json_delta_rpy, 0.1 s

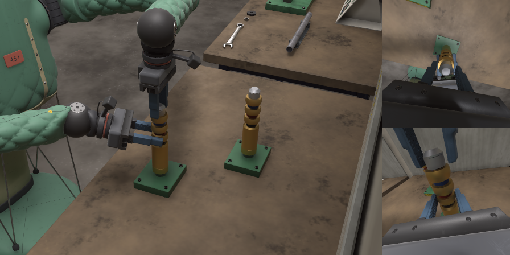R 809 -193 144, 86 46 -20, 47 -88 0, 42. L 811 -192 227, 0 0 -100, 18 -98 0, 44. Camera 1404 -1092 914, -40 72 -57, 87 50 2

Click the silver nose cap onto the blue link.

{"right": {"position": {"x": 0.2, "y": 0.0, "z": -1.2}, "grip": 0.58}, "left": {"position": {"x": -0.6, "y": 0.2, "z": 0.5}}}
